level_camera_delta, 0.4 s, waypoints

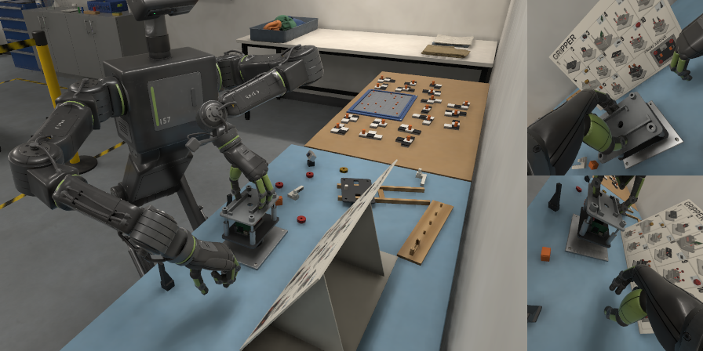R -115 615 615, 0 100 1, 85 0 53, 31, tips 15 24 125, 24 70 125, 6 69 125, -10 40 66, -21 39 59. L -43 535 817, 1 100 1, -88 0 48, 49, tips 15 -15 124, 24 -79 126, 6 -79 125, -10 -43 55, -22 -42 51. Base. Camera 673, -1 50 87, 100 2 0

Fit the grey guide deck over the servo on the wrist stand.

R500500500500500500501t500500500i500500500m500500500r500500500l500500500 L501500501500500500485t502476495i499512498m500513497r500501500l501500501 B500500500
